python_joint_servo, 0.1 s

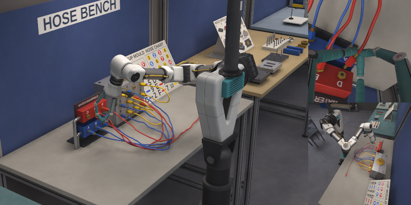R joints 67 23 -71 111 56 -95 -13, 591 36 156, 30 13 -95, -5 99 12, 1, tips 0 -11 197, 2 4 198, -4 4 195. Torso joints 426. Base. Camera -831 1565 1159, 54 -74 -40, -80 -60 0
arm.servo_j([1.164, 0.400, -1.241, 1.942, 0.978, -1.665, -0.222])
arm.gripper.move(0.001)
arm.move_thumb(0.000, -0.011, 0.197)
arm.move_index(0.002, 0.004, 0.198)
arm.move_middle(-0.004, 0.004, 0.195)
torso.move(0.426)
base.move(0.000, 0.000, 0.000)

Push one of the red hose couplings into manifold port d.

arm.servo_j([1.183, 0.387, -1.230, 1.875, 1.041, -1.650, -0.321])
arm.gripper.move(0.043)
arm.move_thumb(0.000, 0.018, 0.185)
arm.move_index(-0.032, -0.018, 0.176)
arm.move_middle(0.024, -0.014, 0.180)
